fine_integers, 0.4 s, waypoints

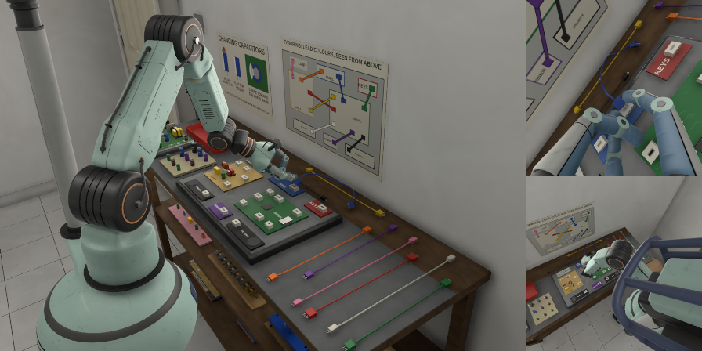R 546 179 98, 71 -33 -62, -68 -14 -72, 32, tips 0 28 103, 20 11 147, -19 11 147. Base. Camera -118 -802 758, 43 76 -49, 84 -53 -8
54604,17913,9840,-18145,18368,-11783,3241,0,2787,10260,1976,1091,14665,-1914,1120,14682,0,0,0

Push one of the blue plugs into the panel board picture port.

55790,17781,10600,-19834,20829,-9741,3228,0,2791,10255,2014,1143,14688,-1918,1102,14687,-5,-9,0
